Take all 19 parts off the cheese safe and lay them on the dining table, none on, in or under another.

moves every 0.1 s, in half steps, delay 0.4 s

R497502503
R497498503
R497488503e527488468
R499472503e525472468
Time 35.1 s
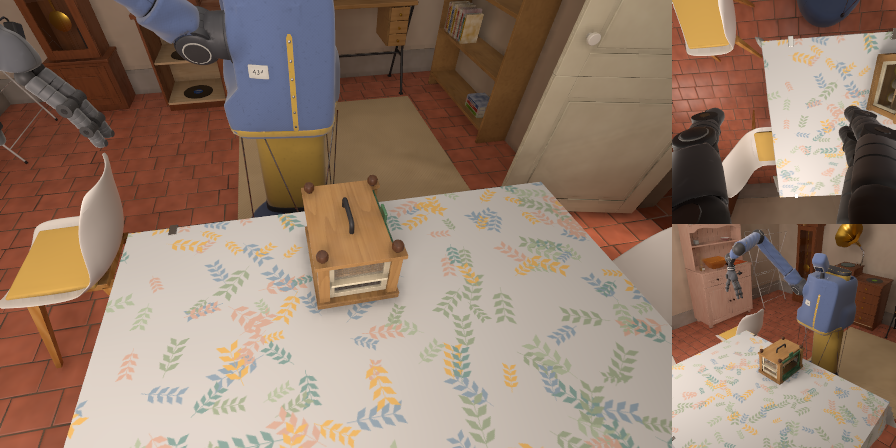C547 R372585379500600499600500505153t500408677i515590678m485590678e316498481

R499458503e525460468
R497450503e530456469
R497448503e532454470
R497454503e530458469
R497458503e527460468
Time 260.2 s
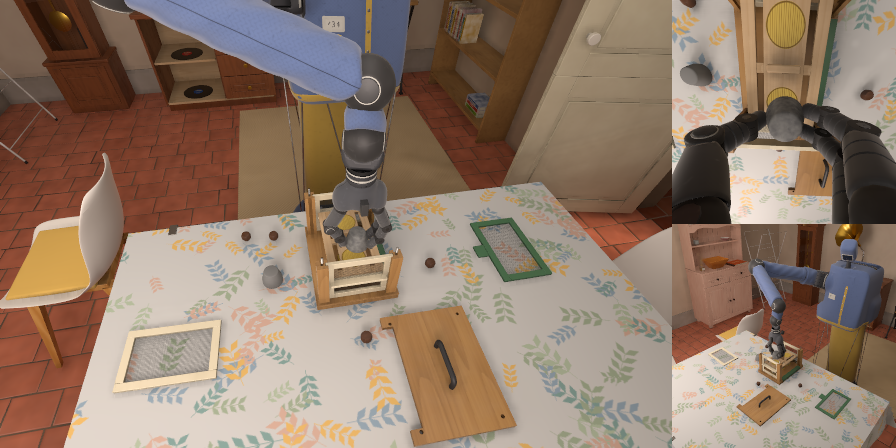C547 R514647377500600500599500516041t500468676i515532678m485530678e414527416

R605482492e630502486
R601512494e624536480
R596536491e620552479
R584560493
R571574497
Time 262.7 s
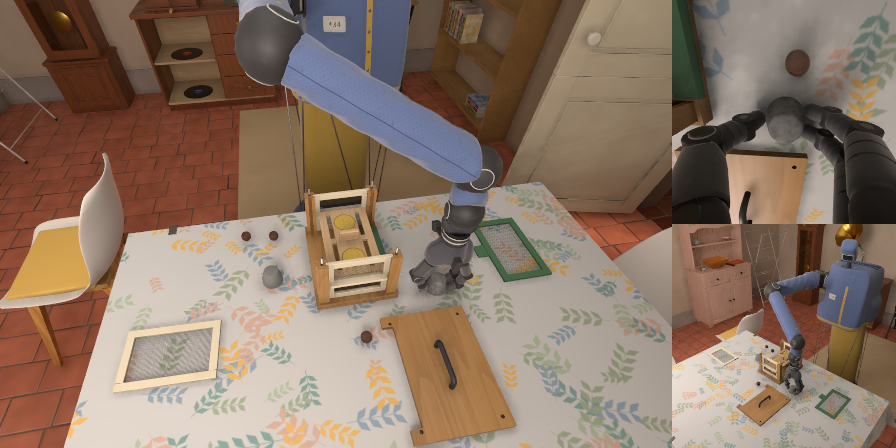C547 R564691372500600500599500516053t500462677i515538678m485536678e469555408

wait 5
R497500503
hold
hold
R497502503
hold
R497496503
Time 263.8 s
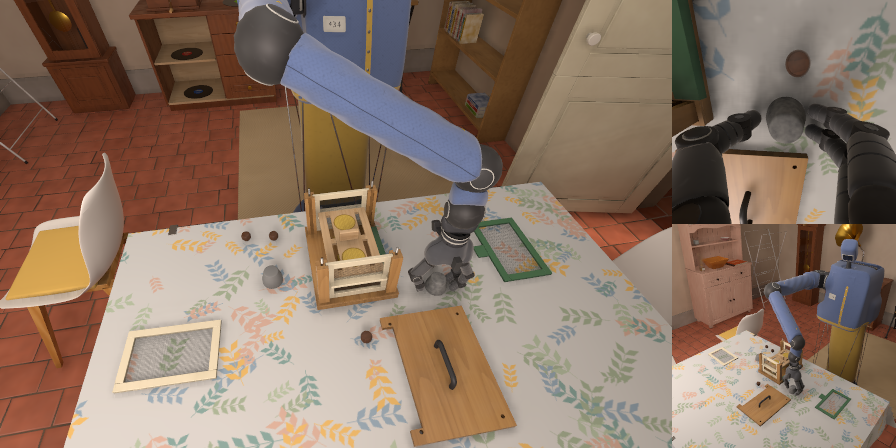C547 R563691372500600500599500516061t500458677i515541678m485541678e469555408

R499474503
R499448503t500504500i500495500m500496500e518488504
R497418503500496500500t500512500i500488500m500488500e517464507
R492396503500486500500t500512500i500488500m500488500
R485386507501468502500t500512500i500487500m500488500
R476390510503450501500t500503499i500498499m500498499
R463398515503438501500t500506499i500495499m500496499e489430516
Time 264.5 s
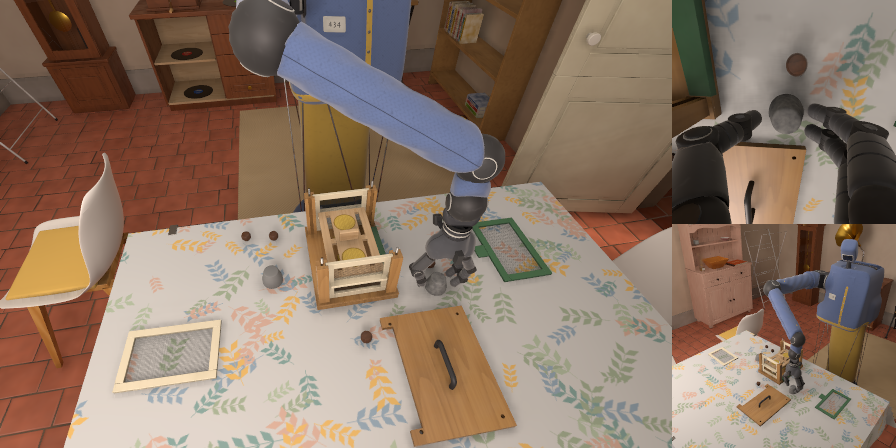C547 R563681372500600500598500518052t500462677i515536678m485536678e467547409

R448406520503430501500t500501500i500499500m500499500e477428518
R433420527503430501500t500504500i500496500m500497500e464436518
R422432530503430501500t500501500e451444518
R408450535503430501500t500502500i500499500m500499500e442456517
R401466537503428501500t500505499i500497499m500497499e435464515
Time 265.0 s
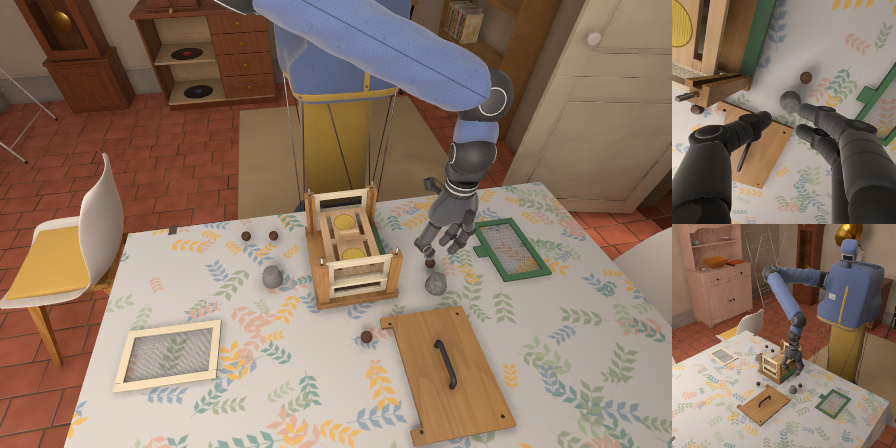C547 R554650375500600499576500565029t500474676i515525678m485526678e458523414

R399486538503430501500t500501500i500499500m500500501e437476513
R397498539503430501500t500503499i500497499m500497499e437484513
R396512541503434501500t500497501i500501501m500499501e435498509
R399522540503442501500e428524499
R415532535503460501500e432554485
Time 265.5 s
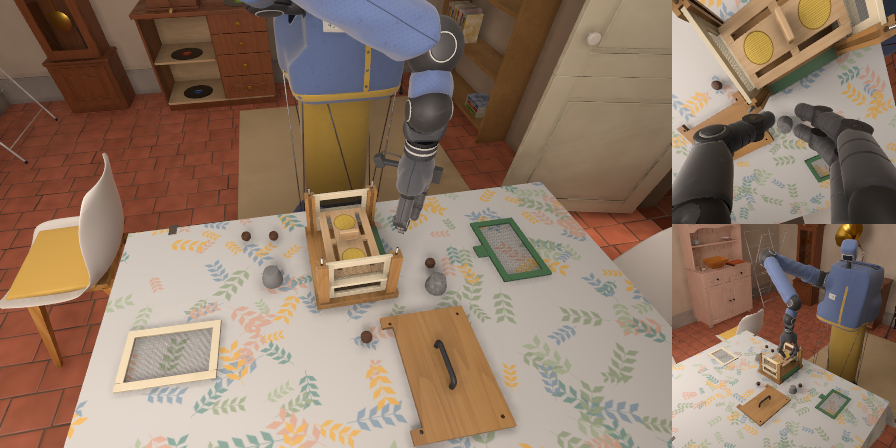C547 R530640384500600499522501598023t500478676i515522677m485524678e436505421

R435540528501480502500
R467538515501492502500
R492532509
R504522505
hold
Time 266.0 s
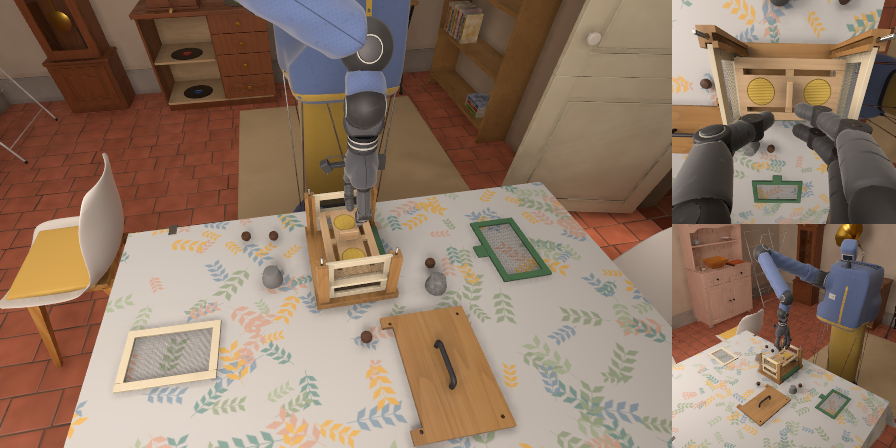C547 R508647392500600500485500599025t500476677i515523678m485523678e415507424

hold
hold
R501502504
hold
R505502503
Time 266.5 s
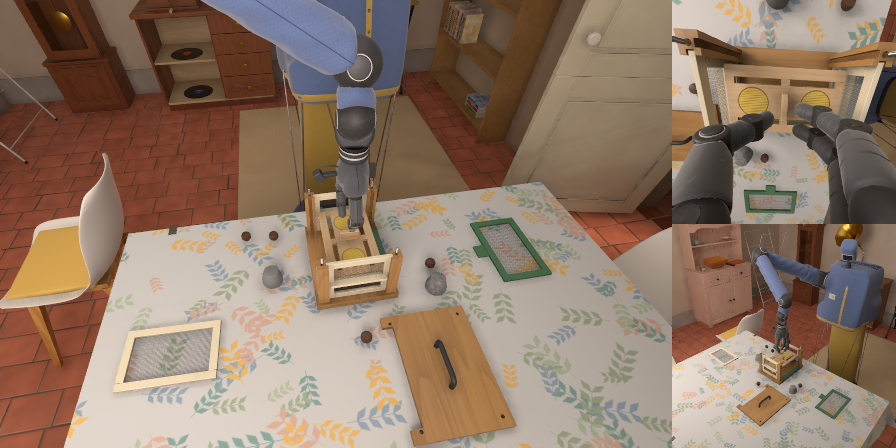C547 R507651393500600500484500599025t500475677i515523678m485523678e414509423

hold
hold
R503500503
hold
R503502503
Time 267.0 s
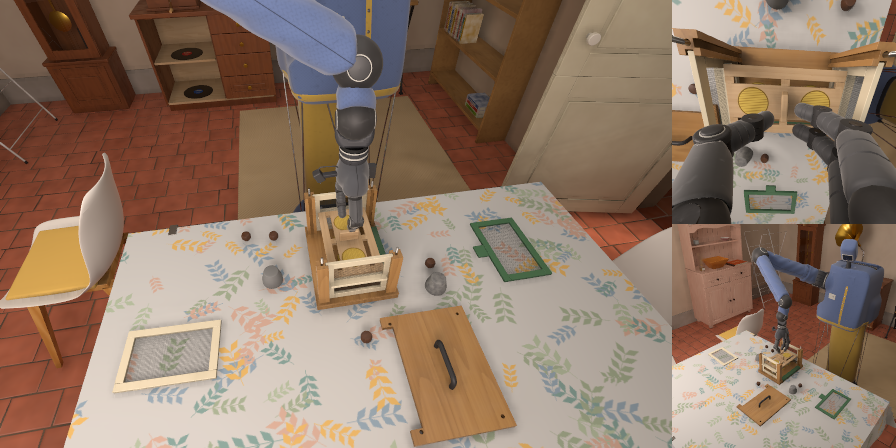C547 R507652393500600500484500599025t500475677i515523678m485523678e415510423

R501516504
R499534504t500504500i500496500m500496500
R499548504t500505500i500494500m500494500e513562470
R501552504t500505500m500494500e506580466
R499548504t500505500i500494500m500494500e509574470
R501536504t500505500i500494500m500494500e515556476
R504520505t500505500i500494500m500494500e515536482
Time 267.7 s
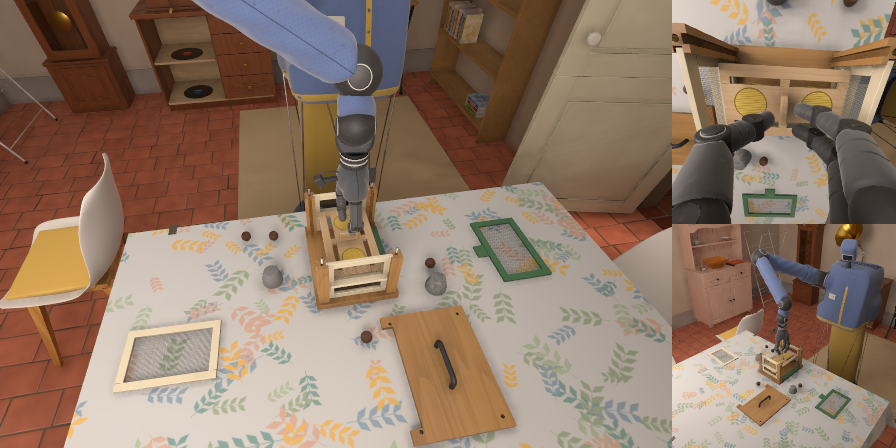C547 R507659393500600500484500599017t500479677i515519678m485519678e415515420

Rt500501499i500499499m500498499e516528486
Rt500510495i500493496m500492496
R501502502t500521490i500485493m500484493
Rt500528485i500478490m500478489
Rt500527486
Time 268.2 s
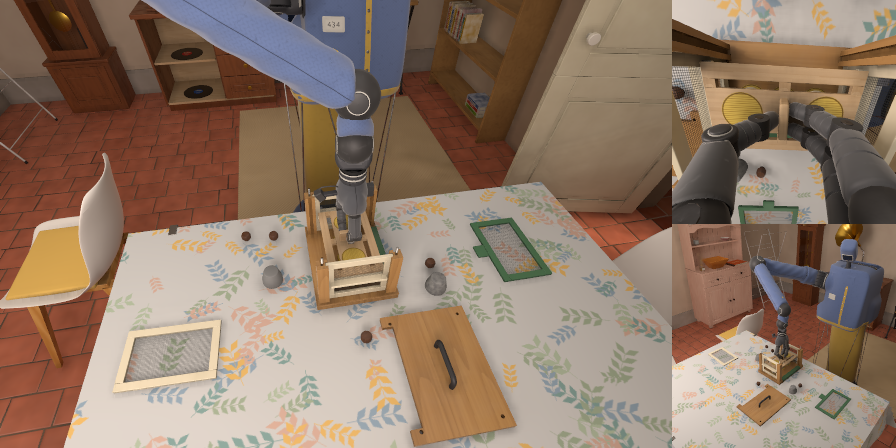C547 R507665393500600500484500599009t500483677i515514679m485514679e414523417

R501498504m500479490
R501496504
hold
hold
R501500502
hold
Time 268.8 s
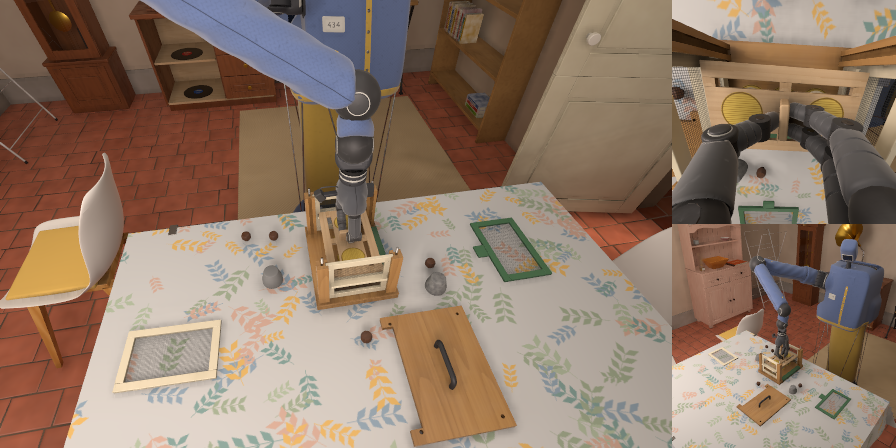C547 R507665393500600500484500599006t500485676i515513677m485513678e414523417

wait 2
R501494504
R501482504
R503464503
R503442501e510478505
R503424501e508468510
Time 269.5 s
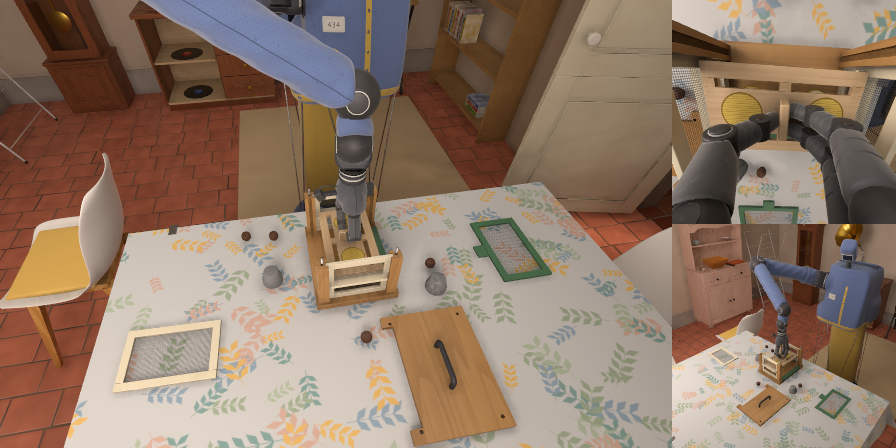C547 R507665393500600500484500599006t500485676i515513677m485513678e414523417

R503414503500500500500e504468511
R503418503e508472510
R501434504e512480504
R503454503e516492499
R503480503e520506491
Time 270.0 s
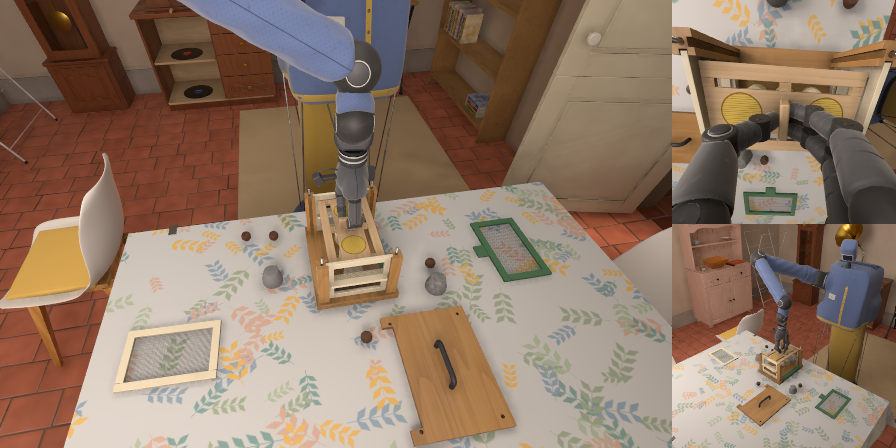C547 R507647393500600500484500599006t500485676i515513677m485513678e411513422

hold
hold
hold
hold
hold
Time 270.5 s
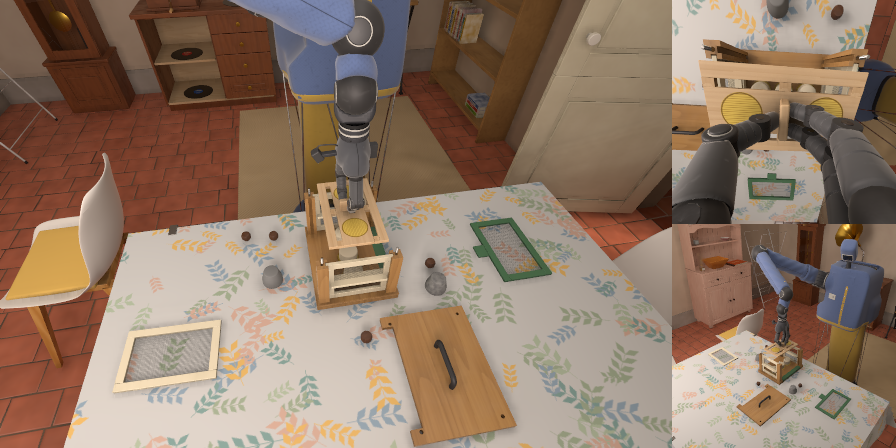C547 R507639393500600500484500599006t500485676i515513677m485513678e409507425

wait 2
R486486503
R465476501
R432476499
R408488497e440514516
R395498495e432518518
R393508496e436524517
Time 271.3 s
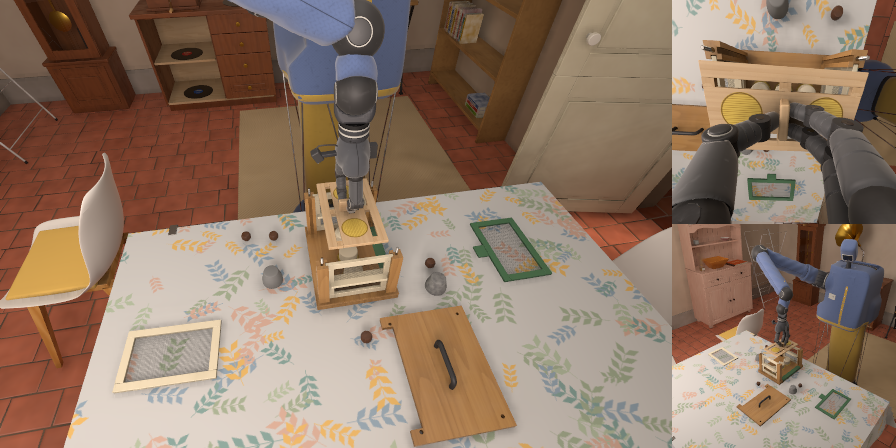C547 R505637393500600500484500599006t500485676i515513677m485513678e406506427

R395512495e440528516
R398516496e442532515
R398522496e434554511
R398526496e432570510
R397530494
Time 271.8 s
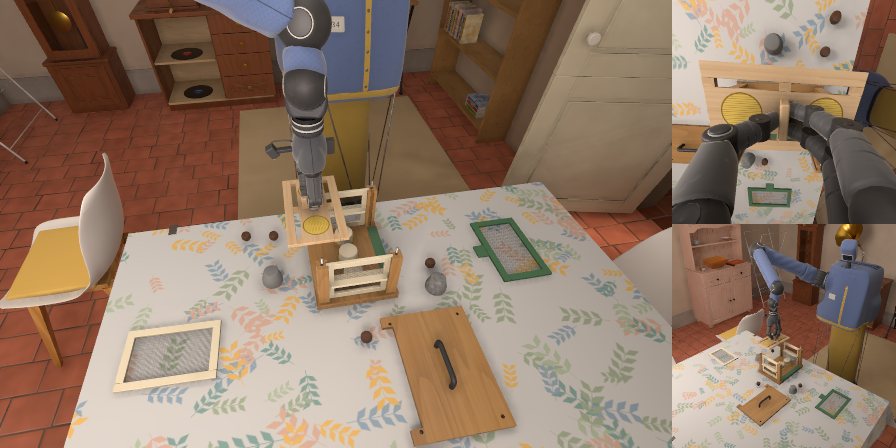C547 R477636391501600500484500599006t500485676i515513677m485513678e383507437

R399532496
R402534497
R402538497e463540515
R404544496e468538513
R406550496e467556509
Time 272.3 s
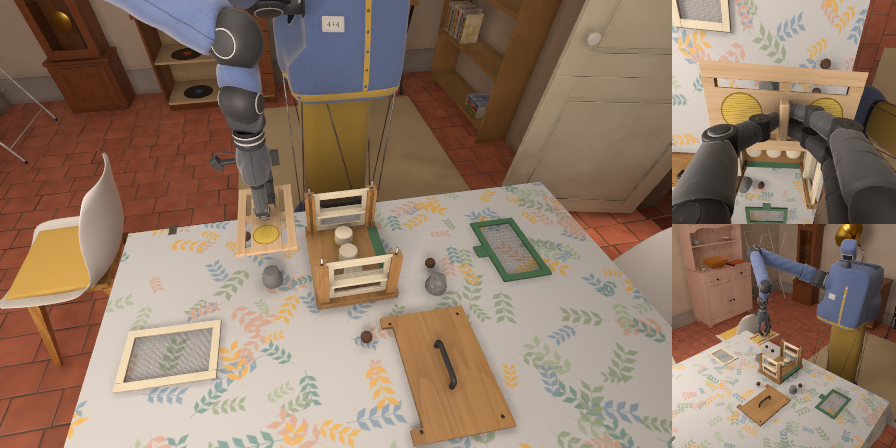C547 R449644389501600500484500599006t500485676i515513677m485513678e360520447

R410556496e465572508
R415562499
R422568499
R430576498
R443586500e506544479
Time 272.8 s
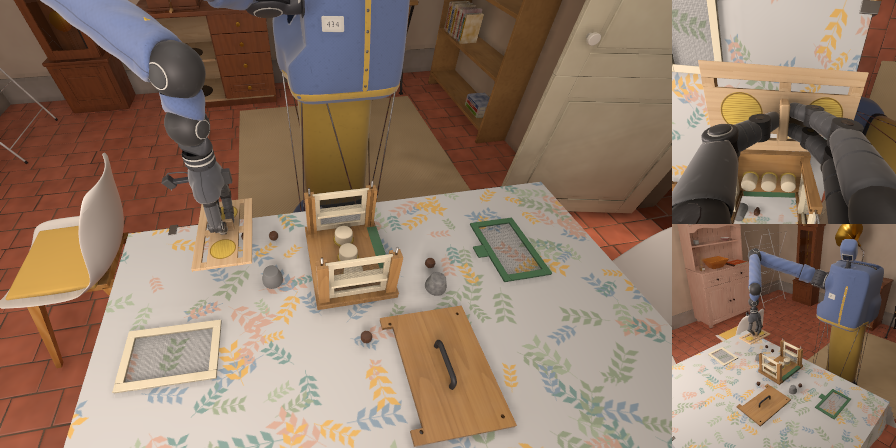C547 R426655387500600500484500599006t500485676i515513677m485513678e344533458

R458590501e515542470
R475578502e520550464
R491560503e516552467
R499542503e520544466
R501530504t500520490i500484493m500484493e521534468
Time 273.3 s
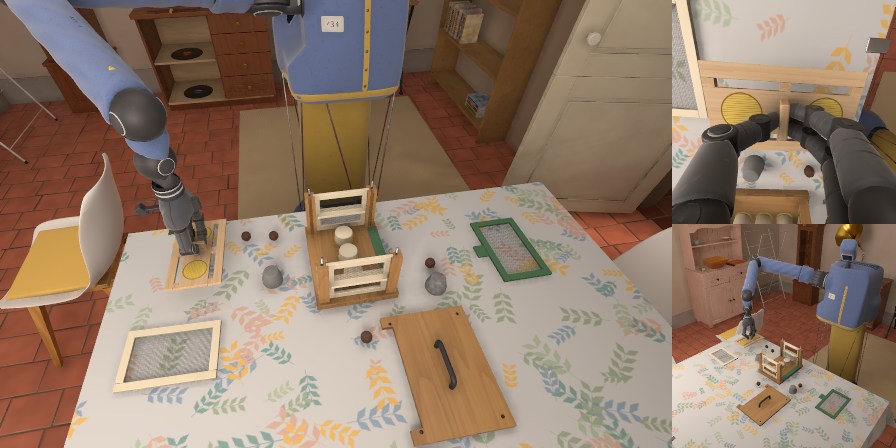C547 R406678386500600501484499599006t500485676i515513677m485513678e337545462

R503514503t500507497i500494498m500494498e516530473
Rt500499500i500501500m500501500e515526476
Rt500498500i500502500m500502500
R501500502t500498500i500503500m500503500
Rt500497500i500504500m500504500
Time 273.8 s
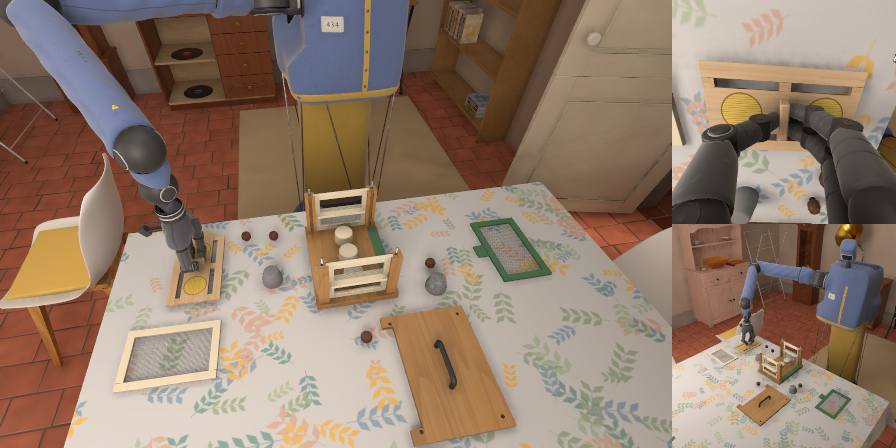C547 R404689386500600500484500599006t500485676i515513677m485513678e336554461

Rt500489500i500511500m500511500
Rt500491500
hold
hold
hold
